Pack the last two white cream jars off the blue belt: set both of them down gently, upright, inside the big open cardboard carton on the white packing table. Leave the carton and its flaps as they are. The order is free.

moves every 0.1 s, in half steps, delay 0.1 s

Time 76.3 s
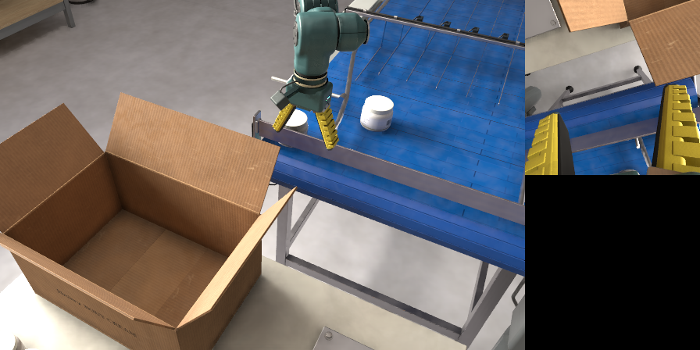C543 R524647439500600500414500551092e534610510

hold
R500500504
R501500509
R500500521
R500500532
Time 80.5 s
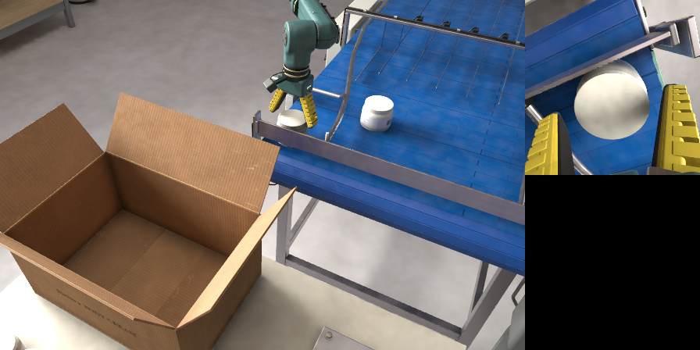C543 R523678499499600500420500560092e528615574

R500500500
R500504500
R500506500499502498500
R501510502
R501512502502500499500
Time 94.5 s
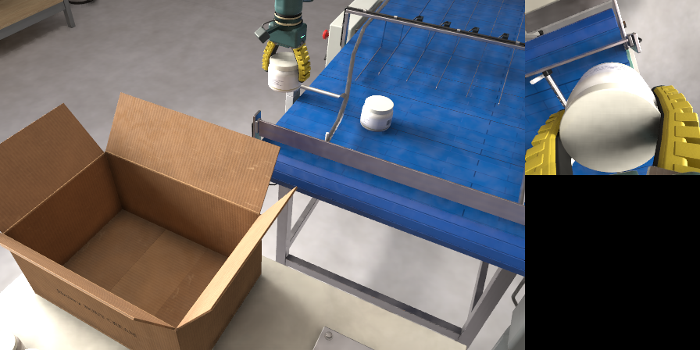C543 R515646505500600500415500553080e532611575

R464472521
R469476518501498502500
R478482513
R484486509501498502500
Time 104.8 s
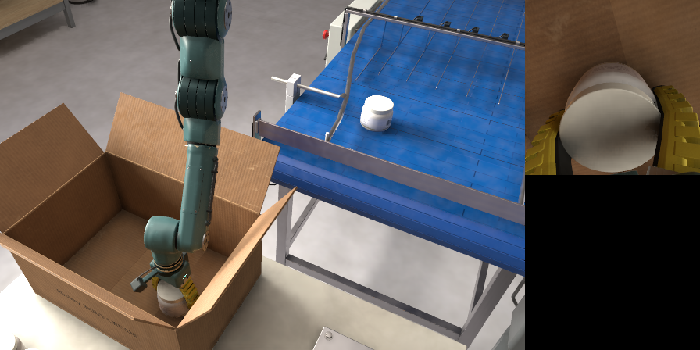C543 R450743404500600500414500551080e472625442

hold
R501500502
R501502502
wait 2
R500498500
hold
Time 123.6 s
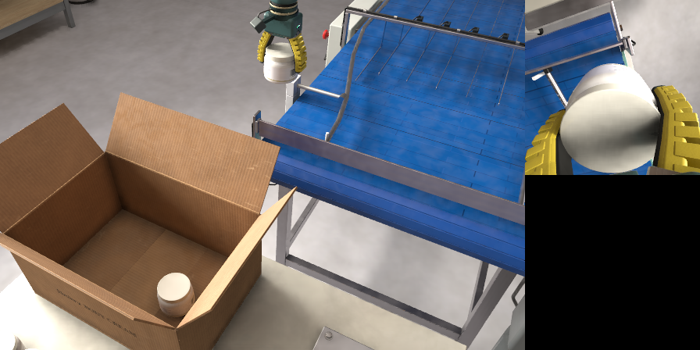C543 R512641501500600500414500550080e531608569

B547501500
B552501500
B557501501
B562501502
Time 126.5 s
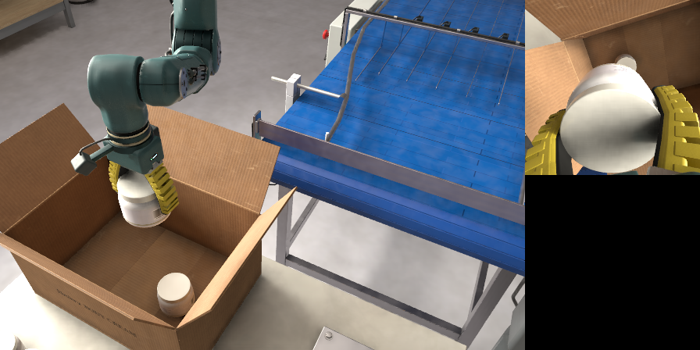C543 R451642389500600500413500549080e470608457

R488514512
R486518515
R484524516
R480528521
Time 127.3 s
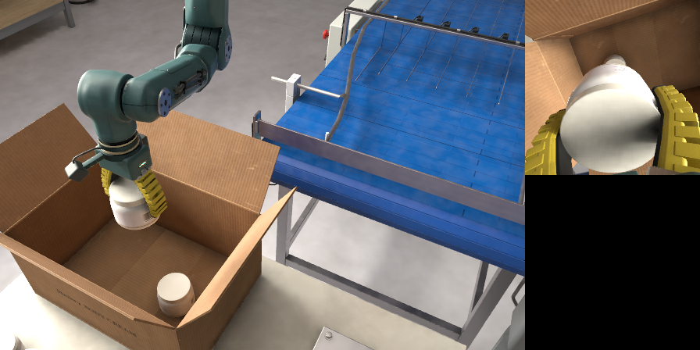C543 R442654398501600500413501549080e475608464

R465544539
R465546539
R462548538
R460554542501502502500
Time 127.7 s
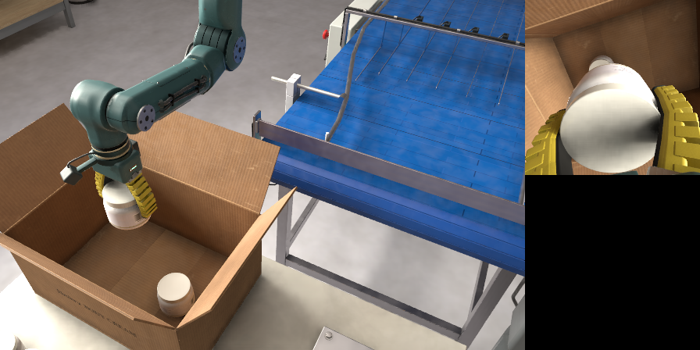C543 R434665407501600500413501549080e482608464

R460556547
R462556546
R463556543
R461560537
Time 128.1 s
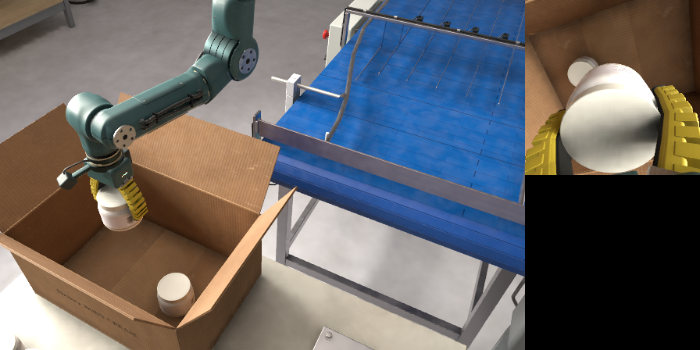C543 R426678416501600500413501550080e487611458

R465564532
R473568530
R480572526
R483576519
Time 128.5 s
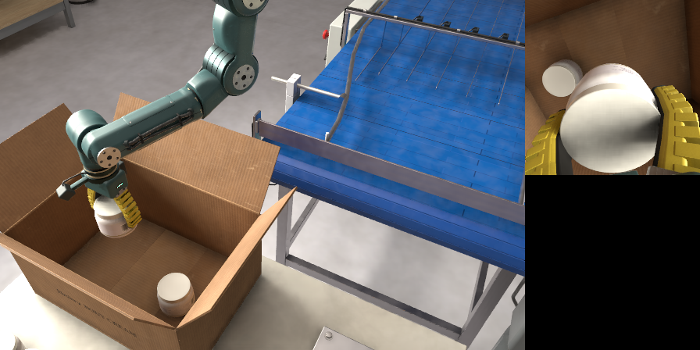C543 R420693423501600500413501550080e486615451

R485576514
R489574509
R494574506
R499572503
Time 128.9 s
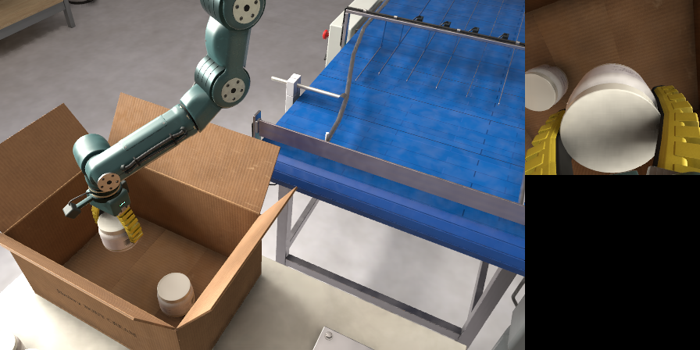C543 R418710425501600500413501550080e481619447

R501566502
R500562500
R497558499
R497552499
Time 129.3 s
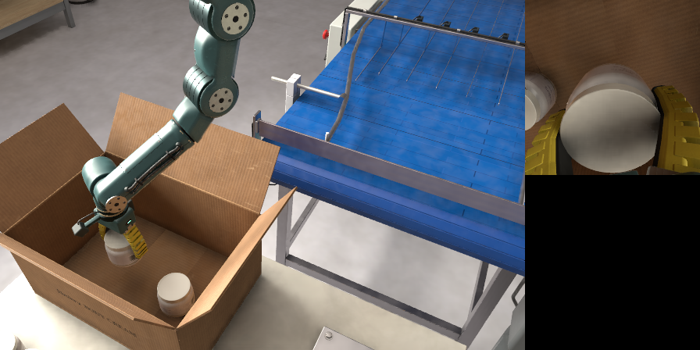C543 R418725426501600500413501550080e475622443

R497546499
R499542498501502502500
R500536496
R501530497
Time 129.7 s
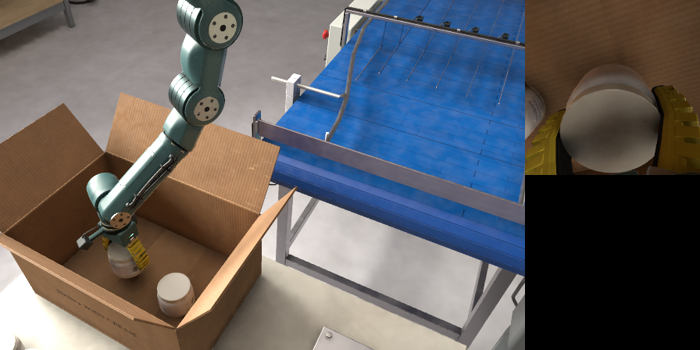C543 R417735425500600501414500551080e468624439

R500524500
R500516500
R500508500
R500502500
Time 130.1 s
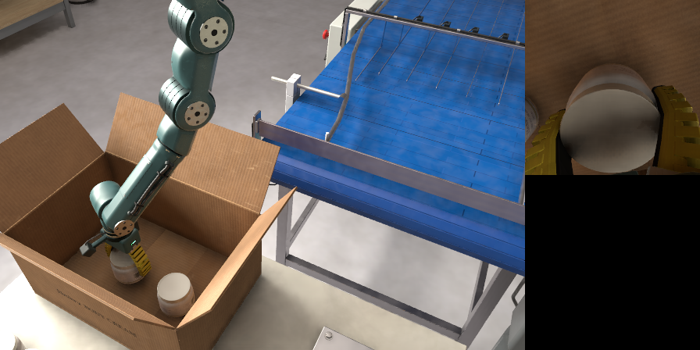C543 R417739425500600501414500551080e465625437

hold
hold
hold
hold
R497500499
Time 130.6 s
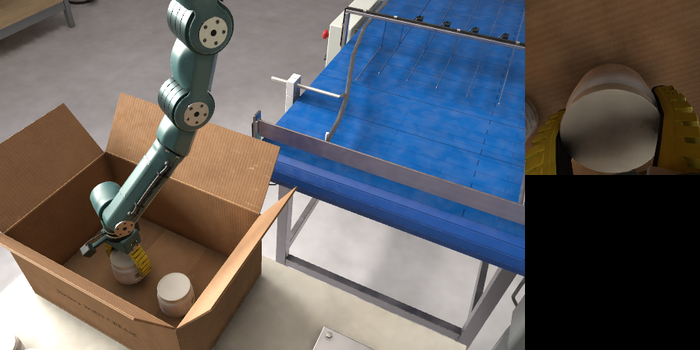C543 R417739425500600501414500551080e465625437

hold
R497502499
R500504500
R499504498
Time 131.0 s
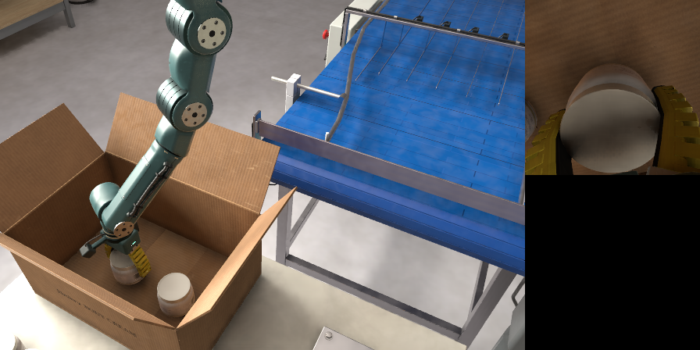C543 R417740425500600501414500551080e464625436

R498504497497500499500
R496504498
R497506499
R500506500
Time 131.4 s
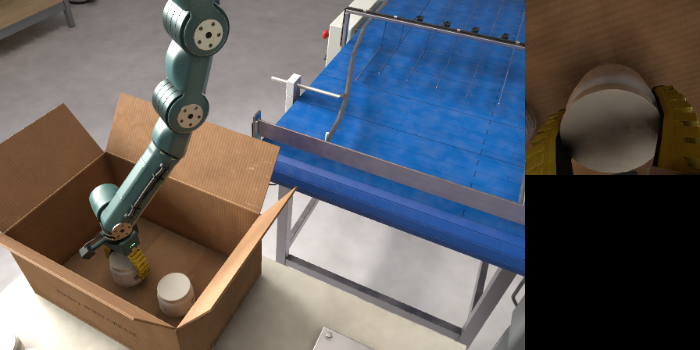C543 R417742425501600499414501551080e462625435

R497504499
R497504499
R499504498
hold
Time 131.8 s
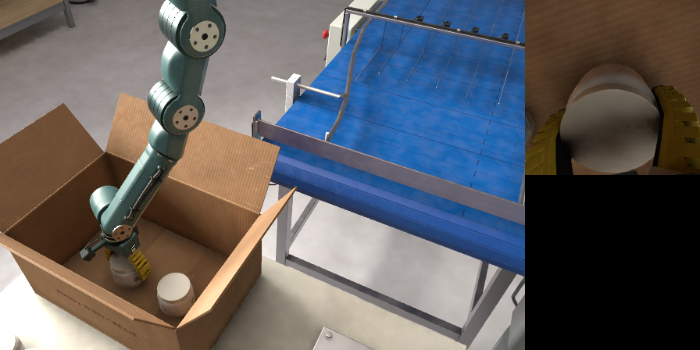C543 R416743425500600499414501551080e460625434

R499500498
hold
hold
R498500501
R498502501
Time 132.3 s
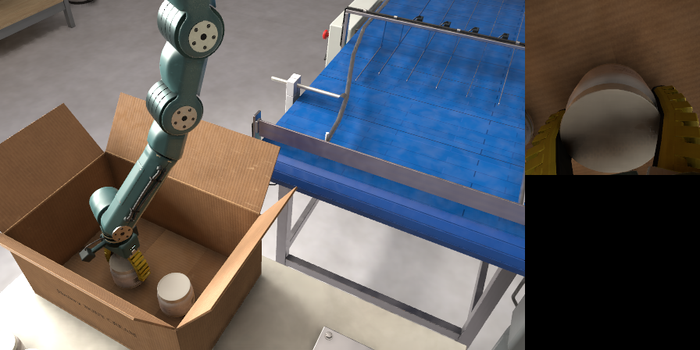C543 R416743424500600500414501551080e459625434

hold
hold
R498498501500500500500
hold
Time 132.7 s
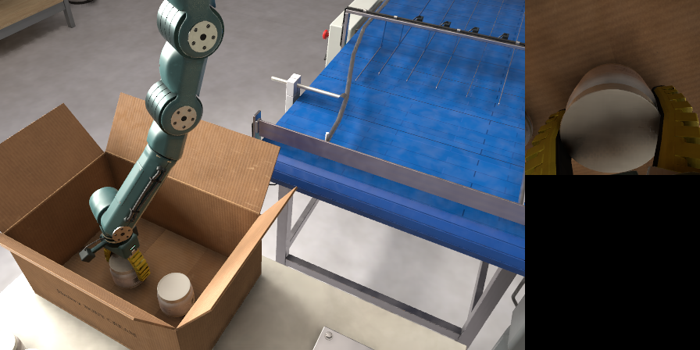C543 R416743425500600500414500551080e459625434

hold
hold
R500500500500500500514
hold
hold
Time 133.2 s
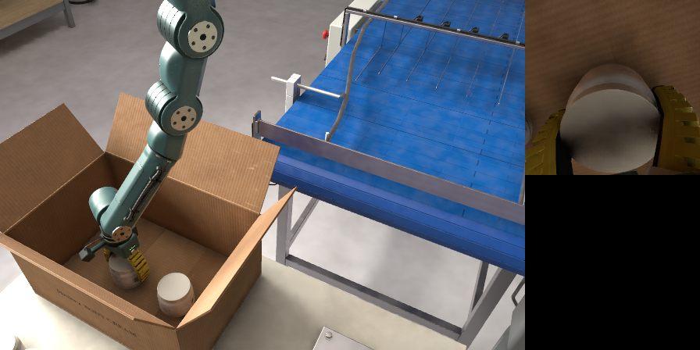C543 R416743424500600500414500551088e459625434

hold
hold
hold
R503498501
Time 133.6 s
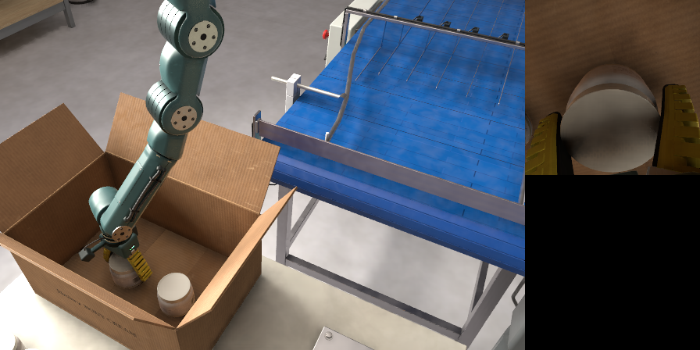C543 R416743424500600500414500551092e459625434

R504492500
R502480499
R499468498
R502458499
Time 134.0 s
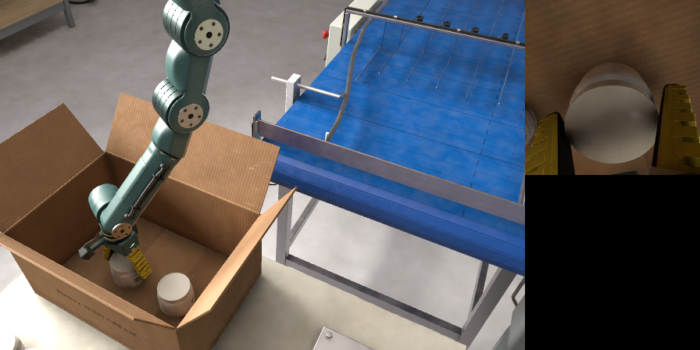C543 R416739424500600500414500551092e464624437

R503450498
R504442500
R501436502
R500430504
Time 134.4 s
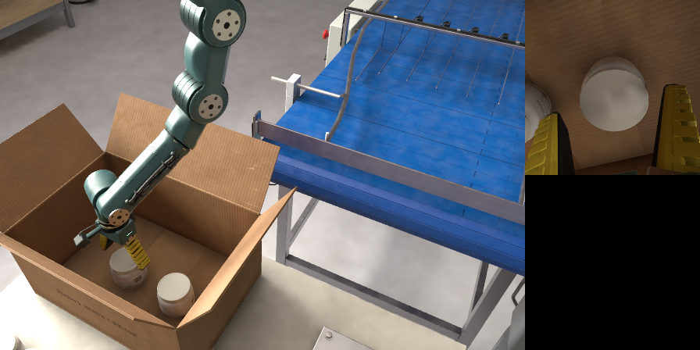C543 R417726424500600500414500551092e473622442

R498424504
R499418503
R497414502
R497414502
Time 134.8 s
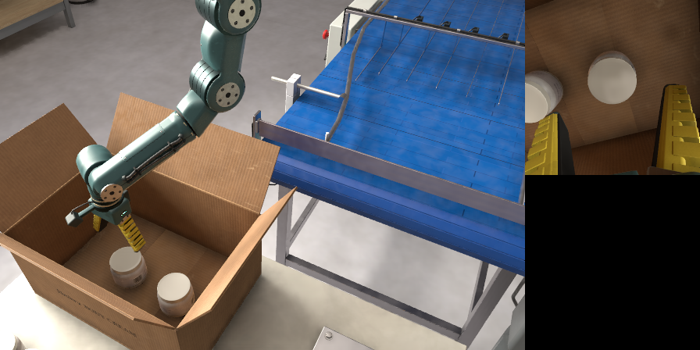C543 R417708425500600500414500551092e481619447

R496412500
R498410501
R499410503
R499414503
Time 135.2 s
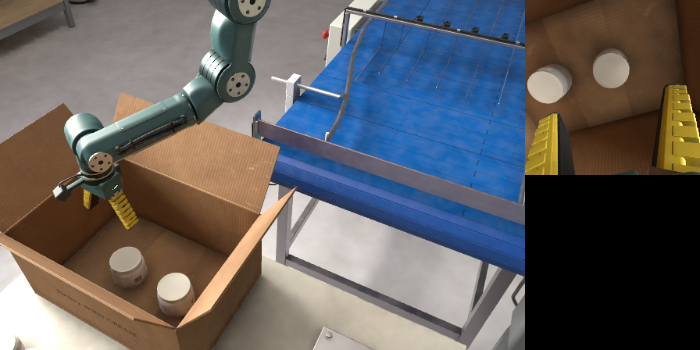C543 R416689425500600500414500551092e486615450

R498416501
R499416498
R502416499
R502424496
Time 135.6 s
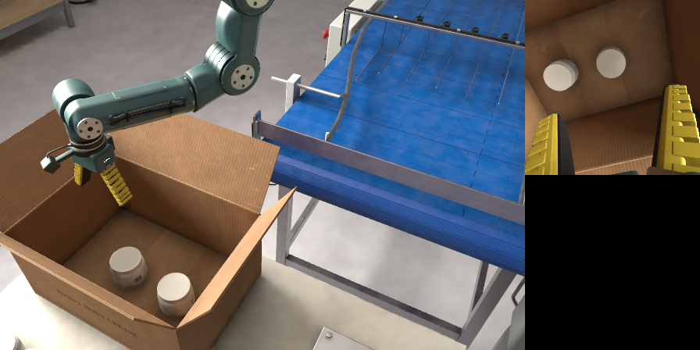C543 R416670425499600500414500551092e487612450

R501432497
R499438498
R498444501
R498454501
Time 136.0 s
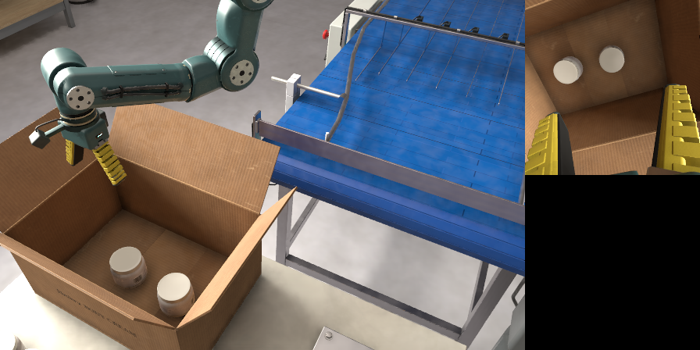C543 R416656425500600500414500551092e486610450

R498464501
R500476500
R500486500
hold
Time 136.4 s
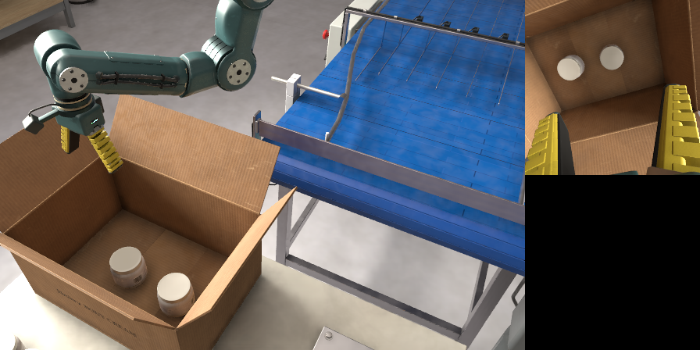C543 R416651425500600500414500551092e485609449

hold
hold
hold
hold
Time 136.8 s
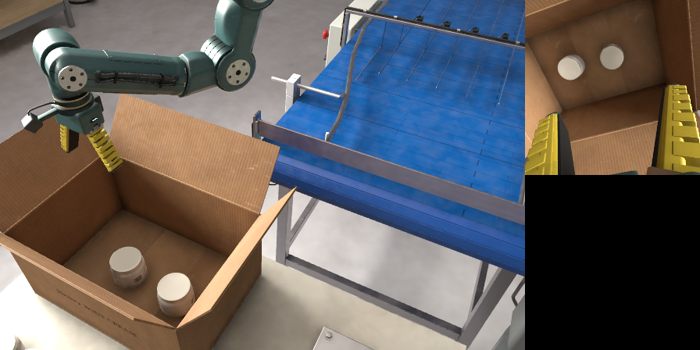C543 R416650425500600500414500551092e485609449

hold
hold
hold
hold
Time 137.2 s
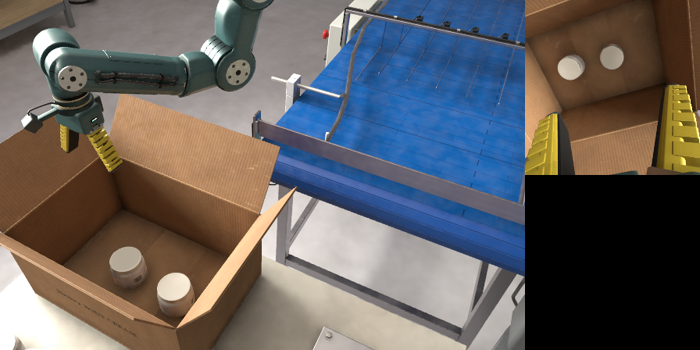C543 R416650425500600500414500551092e485609449

done
